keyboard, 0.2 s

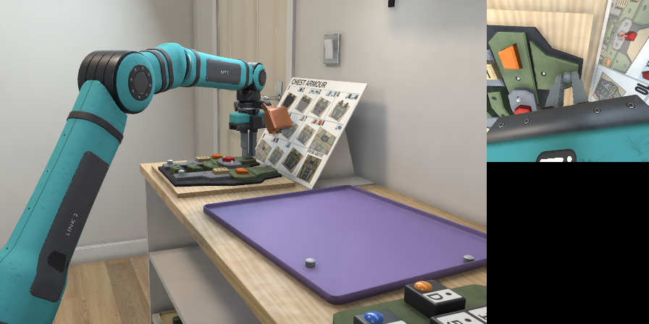R 16 284 1476, 0 100 0, 81 0 58, 15. Base. Camera 333, 0 21 98, 100 0 0

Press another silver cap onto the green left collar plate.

> f4 x8
